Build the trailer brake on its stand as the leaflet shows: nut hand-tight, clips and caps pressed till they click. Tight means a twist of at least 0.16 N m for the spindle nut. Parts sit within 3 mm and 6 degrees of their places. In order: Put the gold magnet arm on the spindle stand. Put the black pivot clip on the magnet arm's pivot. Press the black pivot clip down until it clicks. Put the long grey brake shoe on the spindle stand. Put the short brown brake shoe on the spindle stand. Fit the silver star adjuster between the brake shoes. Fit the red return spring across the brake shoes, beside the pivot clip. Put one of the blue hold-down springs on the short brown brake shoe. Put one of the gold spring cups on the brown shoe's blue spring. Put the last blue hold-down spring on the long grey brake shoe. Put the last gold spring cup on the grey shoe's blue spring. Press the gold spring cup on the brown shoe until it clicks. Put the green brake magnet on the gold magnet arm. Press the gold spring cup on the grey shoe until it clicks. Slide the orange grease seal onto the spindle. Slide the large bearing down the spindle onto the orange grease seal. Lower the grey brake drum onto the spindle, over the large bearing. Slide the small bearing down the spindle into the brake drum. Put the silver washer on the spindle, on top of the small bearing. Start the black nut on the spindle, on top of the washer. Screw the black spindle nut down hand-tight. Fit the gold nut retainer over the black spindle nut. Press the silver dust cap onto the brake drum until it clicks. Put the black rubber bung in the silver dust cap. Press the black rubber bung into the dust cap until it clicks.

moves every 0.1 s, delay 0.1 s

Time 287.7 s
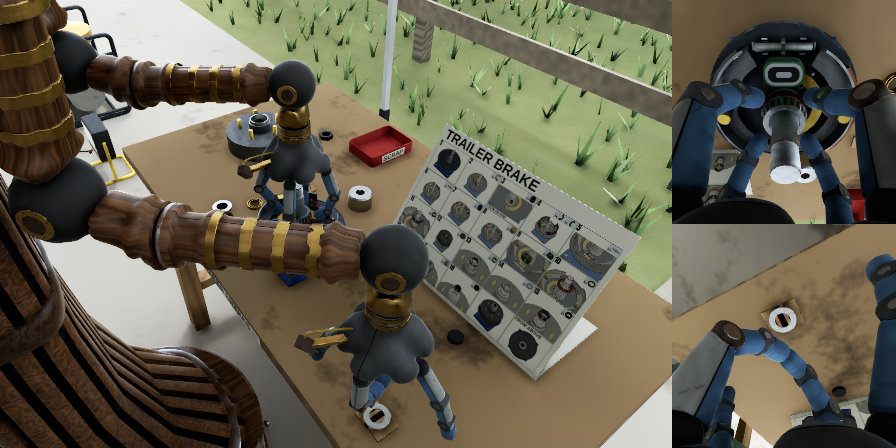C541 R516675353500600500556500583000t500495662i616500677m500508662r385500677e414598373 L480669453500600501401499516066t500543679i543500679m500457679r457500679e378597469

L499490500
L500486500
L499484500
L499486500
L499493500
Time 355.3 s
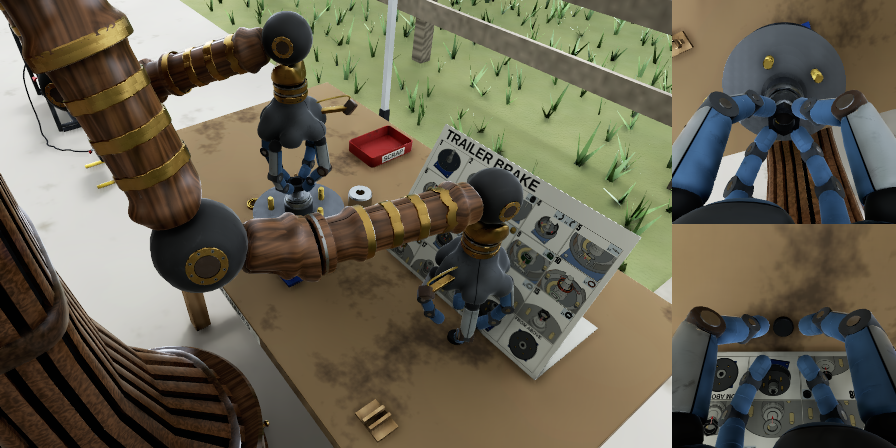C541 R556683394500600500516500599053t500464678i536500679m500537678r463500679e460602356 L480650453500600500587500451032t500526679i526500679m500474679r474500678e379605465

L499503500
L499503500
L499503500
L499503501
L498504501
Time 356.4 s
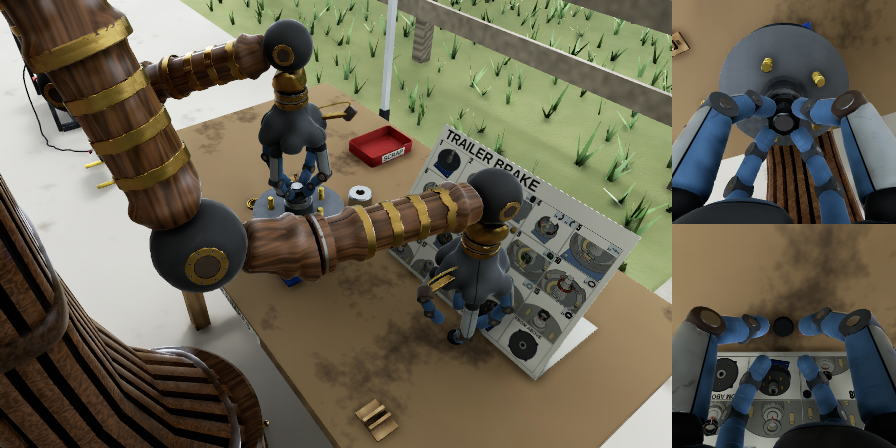C541 R556683394500600500516500599053t500464678i536500679m500537678r463500679e460602356 L480653453500600500587500451032t500526679i526500679m500474679r474500678e379605465

hold
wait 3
L499501500500509499500
L499501500500523499500
L499502501500530500500
L499502501500531500500
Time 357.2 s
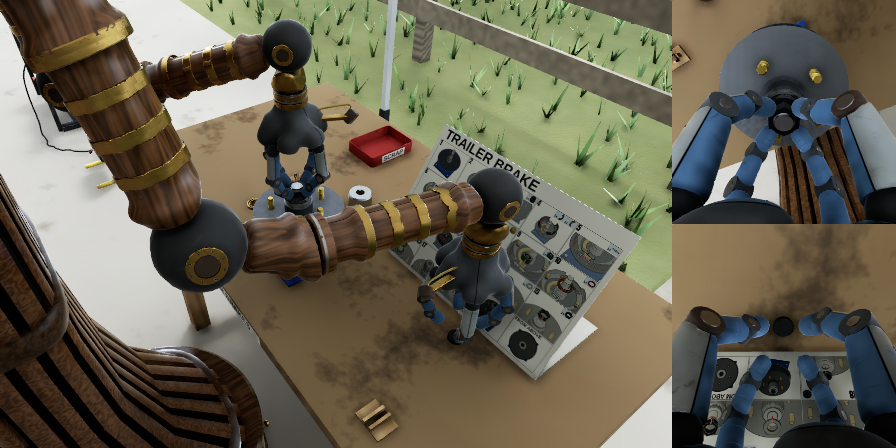C541 R556683394500600500516500599053t500464678i536500679m500537678r463500679e460602356 L480653453501600500578500437032t500526679i526500678m500474679r474500679e379605466

L499501500500532500500
L499501500500532500500
L499502500500531500500
L499502500500531500500
L499501500500532500500
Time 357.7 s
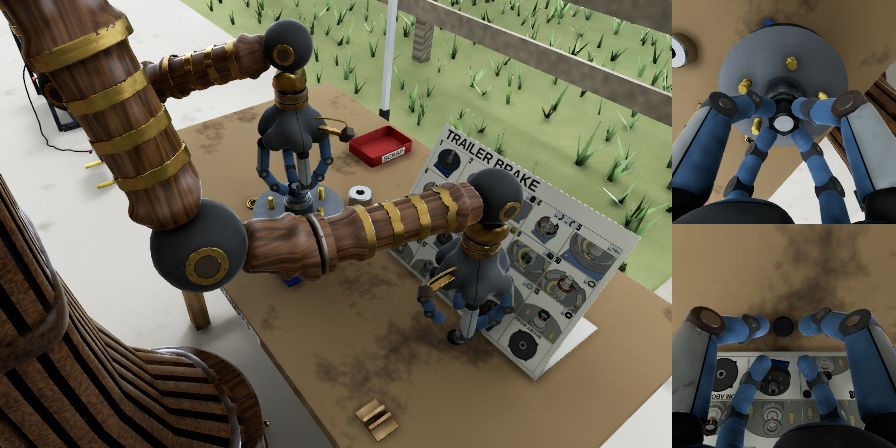C541 R556683394500600500516500599053t500464678i536500679m500537678r463500679e460602356 L480653453500600500528500404032t500526679i526500678m500474679r474500679e379605466

L499501500500532500500
L499501500500531500500
L498501500500531500500
L498501500500532500500
L499502500500532500500
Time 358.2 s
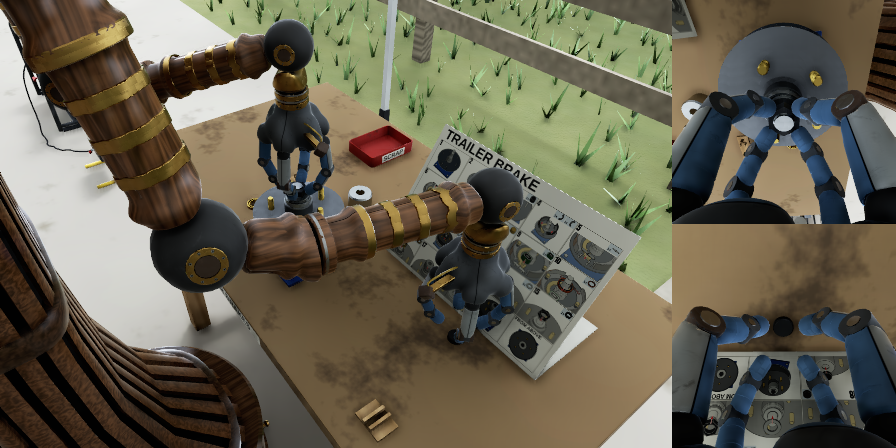C541 R556683394500600500516500599053t500464678i536500679m500537678r463500679e460602356 L480653453500600500468500405032t500526679i526500678m500474679r474500679e379605466

L499501500500531500500
L498501500499531500500m505518491r517502491
L499502500499531500500
L499501500500532500500
L498501500500532500500
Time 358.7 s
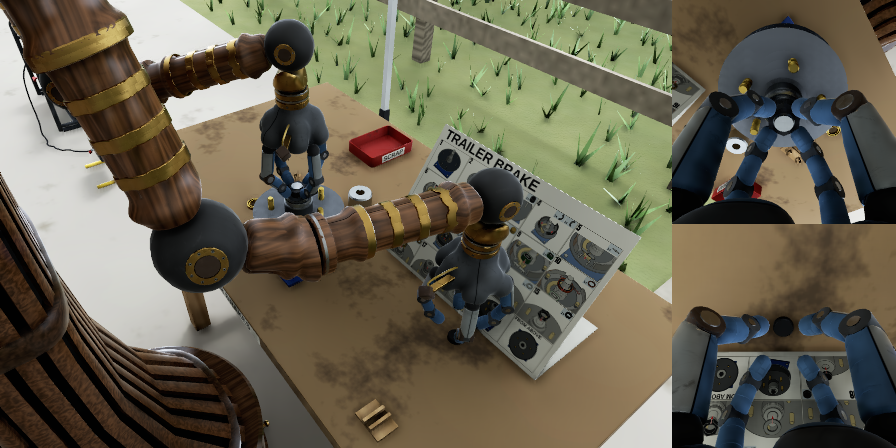C541 R556683394500600500516500599053t500464678i536500679m500537678r463500679e460602356 L480653453500600499420499440032t500526679i526500678m500474679r474500678e379605467

L499501500500531500500
L499501500500531500500
L498501500500532500500
L498501500500532500500
L499502500500531500500
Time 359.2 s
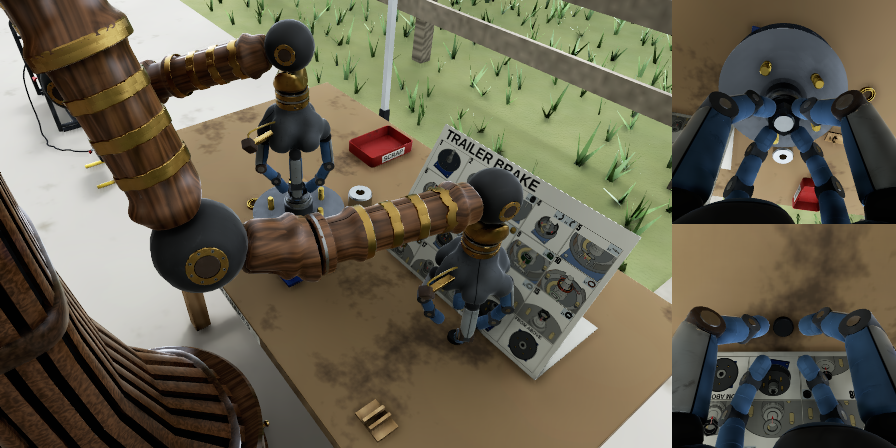C541 R556683394500600500516500599053t500464678i536500679m500537678r463500679e460602356 L480653453500600500400500498032t500526679i526500678m500474679r474500678e380605467

L499501500500531500500
L498501500500531500500
L498501500500531500500
L498501500500532500500
L498501500500532500500
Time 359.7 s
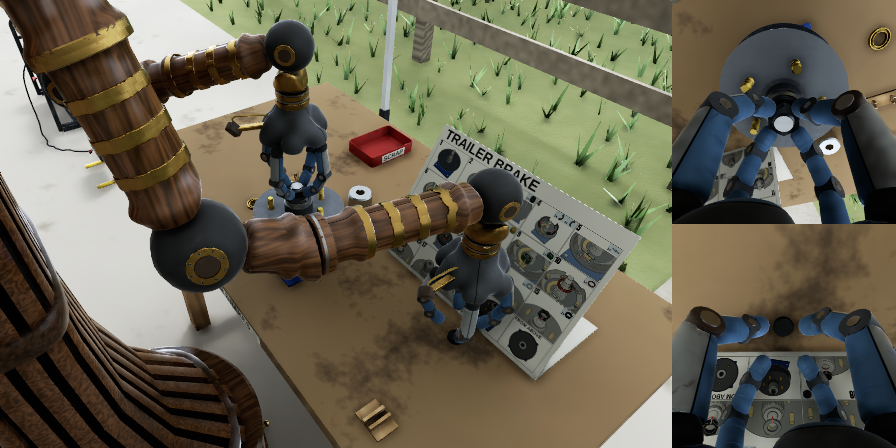C541 R556683394500600500516500599053t500464678i536500679m500537678r463500679e460602356 L480653453500600500416500555032t500526679i526500678m500474679r474500678e380605468

L498502500500531500500
L498501500500531500500
L498501500500532500500
L498501500500532500500
L498501500500531500500
